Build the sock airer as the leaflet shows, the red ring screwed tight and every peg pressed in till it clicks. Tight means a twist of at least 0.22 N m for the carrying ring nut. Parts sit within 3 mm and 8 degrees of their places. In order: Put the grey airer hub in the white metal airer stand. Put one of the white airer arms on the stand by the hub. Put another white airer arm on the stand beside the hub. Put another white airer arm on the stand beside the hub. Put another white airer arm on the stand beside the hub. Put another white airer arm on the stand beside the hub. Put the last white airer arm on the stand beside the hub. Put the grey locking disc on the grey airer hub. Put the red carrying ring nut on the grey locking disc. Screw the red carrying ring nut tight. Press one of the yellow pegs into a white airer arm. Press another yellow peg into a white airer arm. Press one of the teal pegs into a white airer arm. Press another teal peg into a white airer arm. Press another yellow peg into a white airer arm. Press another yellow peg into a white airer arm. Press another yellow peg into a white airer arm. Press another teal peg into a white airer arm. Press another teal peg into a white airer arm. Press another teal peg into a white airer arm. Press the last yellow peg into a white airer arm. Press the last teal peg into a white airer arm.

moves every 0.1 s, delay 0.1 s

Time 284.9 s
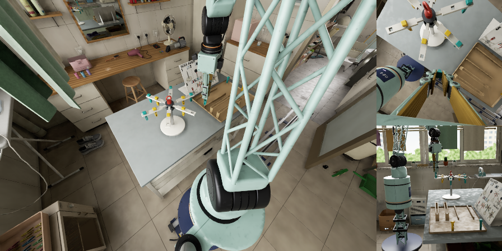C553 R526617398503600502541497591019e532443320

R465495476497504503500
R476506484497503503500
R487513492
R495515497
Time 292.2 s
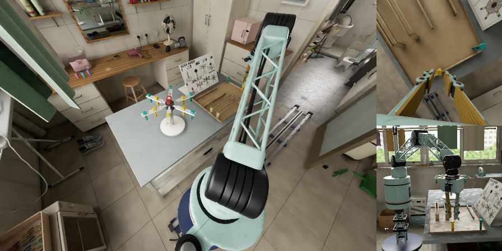C553 R637672519500600500496500600034e595546417

hold
hold
hold
R500507501
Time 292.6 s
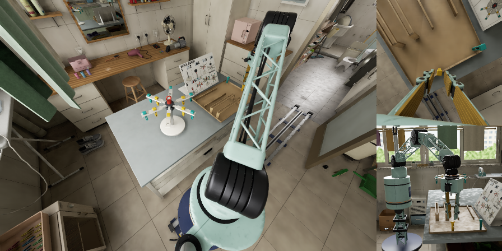C553 R637672519500600500495500600034e595545416

R500515501
R500518501
R500514500
R500508500
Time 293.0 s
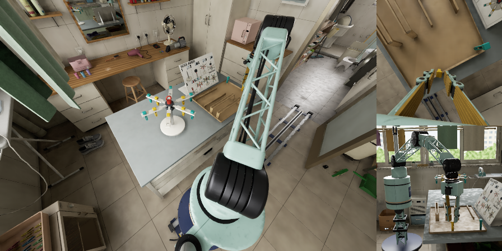C553 R637678519500600500495500600034e595548418

hold
hold
R500500500500500499466
hold
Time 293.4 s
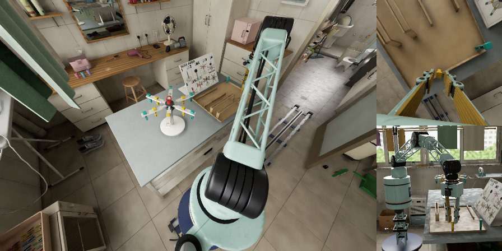C553 R637679519500600500495500600034e596549418

R500500500500500500500
hold
hold
hold
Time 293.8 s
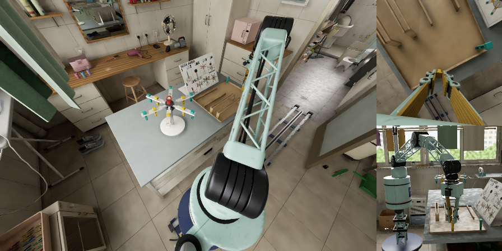C553 R637679519500600500495500600019e595549418

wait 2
R500487500
R500473500
R500461499
R500460500
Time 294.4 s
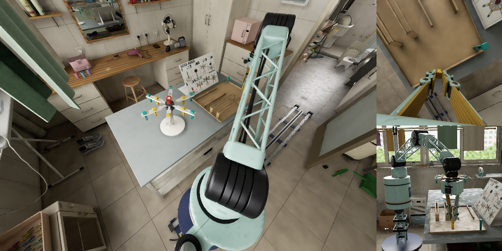C553 R637673519501600501495499600019e595546417

R499466500
R500478500
R500491500
hold
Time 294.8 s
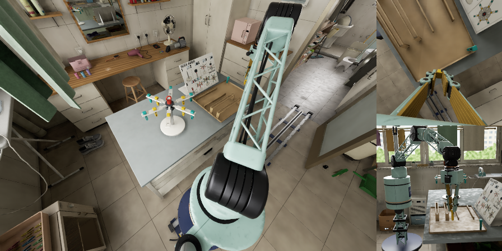C553 R637659519501600501495499600019e594538414

hold
hold
hold
R489497495500503500500
